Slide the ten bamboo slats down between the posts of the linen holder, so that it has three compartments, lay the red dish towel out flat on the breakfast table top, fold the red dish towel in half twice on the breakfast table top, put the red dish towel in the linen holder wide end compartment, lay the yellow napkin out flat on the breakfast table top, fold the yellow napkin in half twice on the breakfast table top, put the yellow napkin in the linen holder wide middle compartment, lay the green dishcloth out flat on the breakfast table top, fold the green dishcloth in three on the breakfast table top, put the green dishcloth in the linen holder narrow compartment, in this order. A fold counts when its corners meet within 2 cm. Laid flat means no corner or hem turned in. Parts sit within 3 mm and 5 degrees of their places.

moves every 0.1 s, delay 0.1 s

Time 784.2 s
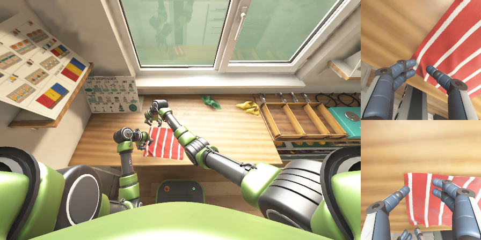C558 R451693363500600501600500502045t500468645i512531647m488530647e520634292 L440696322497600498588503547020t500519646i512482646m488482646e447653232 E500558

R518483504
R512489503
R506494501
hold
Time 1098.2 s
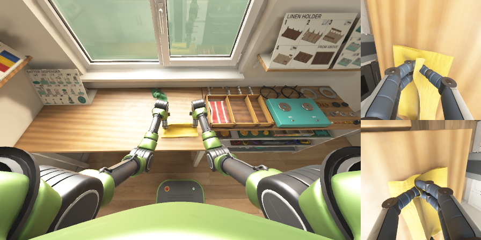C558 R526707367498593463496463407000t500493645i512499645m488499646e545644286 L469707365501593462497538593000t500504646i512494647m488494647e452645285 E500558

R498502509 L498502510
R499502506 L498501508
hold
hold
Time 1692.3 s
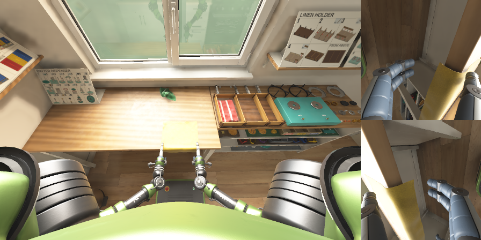C558 R528724314495577564495564423101t500403633i512522647m488522646e587645221 L467728313505577564494436577101t500597633i512479646m488479647e412645219 E500558

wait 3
L500500500500500500500
hold
L500500498
L500500497
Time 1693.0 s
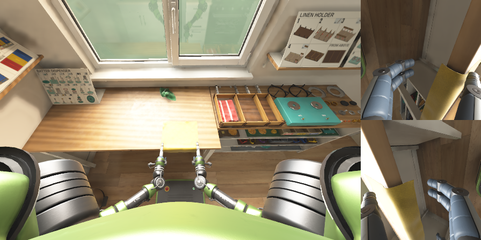C558 R528725314495577564495564423101t500403633i512522647m488522646e587645221 L467729314505576564494436577102t500598632i512479646m488479647e413646220 E500558

L500500495
L500500495
L500501495
L500501495
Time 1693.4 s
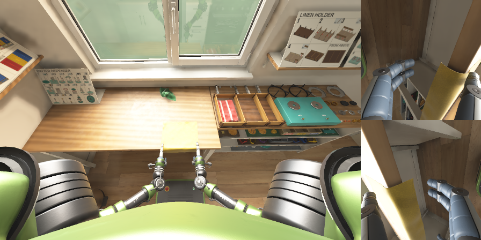C558 R528725314495577564495564423101t500403633i512522647m488522646e587645221 L467729312505576564494436577102t500598632i512479646m488479647e412645220 E500558

L500501496
hold
Lt500499501
L500500499
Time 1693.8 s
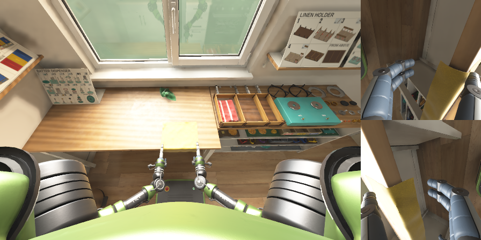C558 R528725314495577564495564423101t500403633i512522647m488522646e587645221 L467729311505576564494436577102t500598632i512479646m488479647e410645221 E500558

hold
hold
hold
hold
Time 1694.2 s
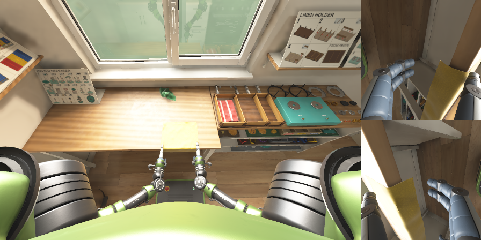C558 R528725314495577564495564423101t500403633i512522647m488522646e587645221 L467729311505576564494436577102t500598632i512479646m488479647e410645221 E500558

hold
R500501499 L500496500
R500503499 L500493500
L500491500
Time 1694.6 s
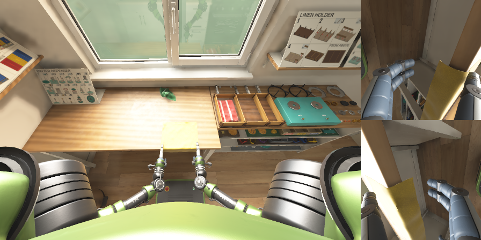C558 R528725314495577564495564423101t500403633i512522647m488522646e587645221 L467729311505577564494436577102t500598632i512479646m488479647e410645221 E500558

R500503500 L500492501
R500502501 L500494503
R500502501 L500495505
R500501502 L500496509
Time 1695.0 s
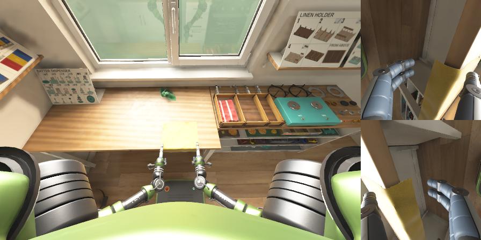C558 R528726314495577564495564423101t500403633i512522647m488522646e586645222 L467727311505577564494436577101t500597632i512479646m488479647e409644220 E500558

R500501503 L500497512
R500500503 L500498510
hold
hold
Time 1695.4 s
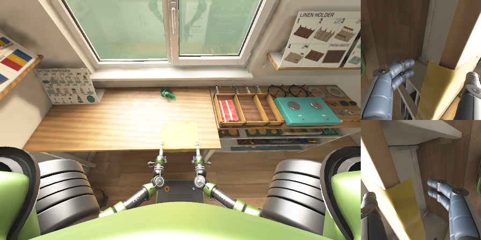C558 R528726315495577564494564423101t500403633i512522647m488522646e585646221 L467726315505577564494436577101t500597633i512479646m488479647e412645218 E500558

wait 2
R500500502 L500500503
R500499505 L500499507
R500500509 L500500511
R501500512 L501500514
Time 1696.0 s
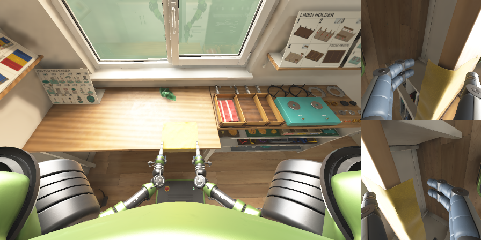C558 R528726315495577564494564423101t500403633i512522647m488522646e585646221 L467726316505577564494436577101t500597633i512479646m488479647e414645217 E500558

R500501513 L500500515
R500500514 L500499516
R499500516 L499499517
R499500516 L500499518
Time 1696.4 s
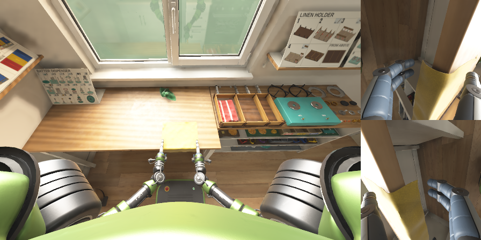C558 R528726319495577564495564423101t500403633i512522647m488522646e581647220 L467726320505577564494436577101t500597633i512479646m488479647e418646217 E500558

R499501517 L500500518
R500500516 L500500517
R500500514 L500501515
R501499511 L500500512
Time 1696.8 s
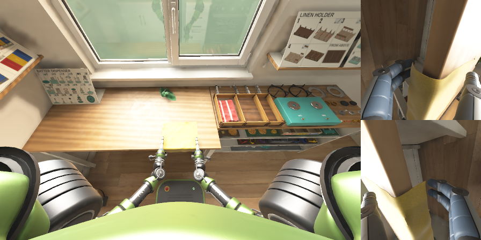C558 R527726324495577564494564423101t500403633i512522647m488522646e576648220 L467726326505577564494436577101t500597633i512479646m488479647e423648217 E500558

R500497507 L500498507
R500494504 L500494504
R499490501 L500490502
R499488500 L500489500
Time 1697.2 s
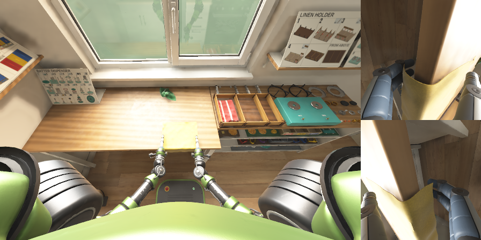C558 R528726327495577564495564423101t500403633i512522647m488522646e574649220 L467725329505577564494436577101t500597633i512479646m488479647e426649218 E500558

R499490497 L500490496
R500492494 L500493493
R500495491 L500495489
R501496489 L500495487
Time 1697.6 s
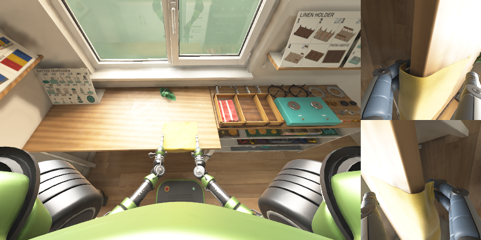C558 R527722327495577564494564423101t500403633i512522647m488522646e575648219 L467722328505577564494436577101t500597633i512479646m488479647e424648216 E500558

R500496490 L500494487
R500496492499500500500 L499494488499500500500
R500494493 L500494490
R500493494498500500500 L500494491498500500500
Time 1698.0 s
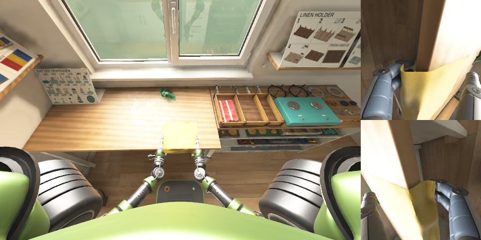C558 R527721324495577564495564423101t500403633i512522647m488522646e578647218 L467721324505577564494436577101t500597633i512479646m488479647e421646215 E500558

R500492494 L500493491
R500491494498500500500 L500492491498500500500
R500491495 L500491492
R500491495498500500500 L500491494498500500500
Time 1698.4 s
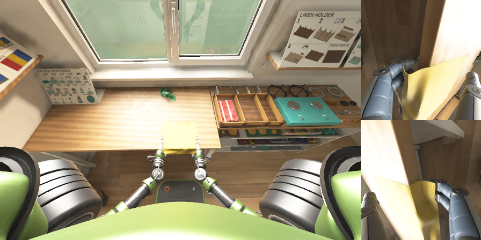C558 R527719322495578563495562422101t500403633i512522647m488522646e580646217 L467719322505578562494438578101t500597633i512479646m488479647e418645213 E500558

R500490496498500500500 L500490494498500500500
R500489497497500500500 L500490495497500500500
R500488498497500500500 L500489497497500500500
R500487499497500500500 L500488499497500500500
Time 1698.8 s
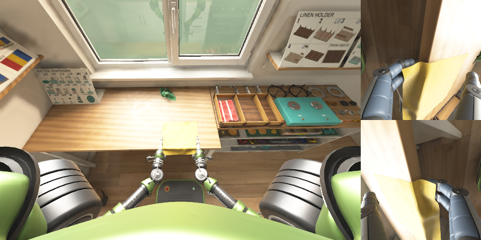C558 R528716321495579561494560421101t500403633i512522647m488522646e582645216 L467716320505579561494440579101t500597633i512479646m488479647e416644212 E500558

R500486500 L499486500
R500485501498500500500 L499485500498500500500
R500485502 L500485500
R500487502 L500487501
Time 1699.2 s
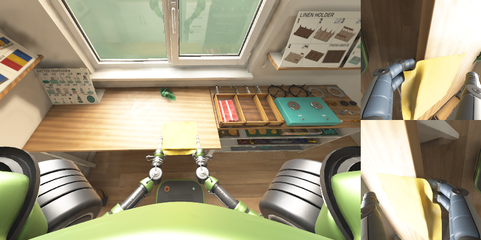C558 R527712320495581558495558419101t500403633i512522647m488522646e582644214 L467712319505581559494442581101t500597633i512479646m488479647e415643211 E500558

R500491501499500500500 L500491501499500500500
hold
hold
L500499500
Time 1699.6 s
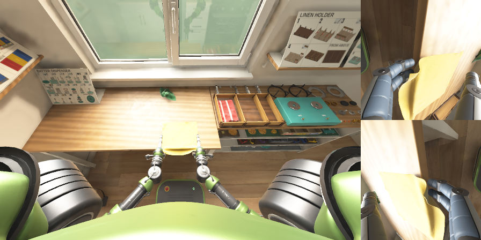C558 R528709321495582557495557418101t500403633i512522647m488522646e582644213 L467708320505582557494443582101t500597633i512479646m488479647e415643210 E500558

hold
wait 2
Lt500492506i500502500m500502500
Lt500479512
Lt500487507i500501500
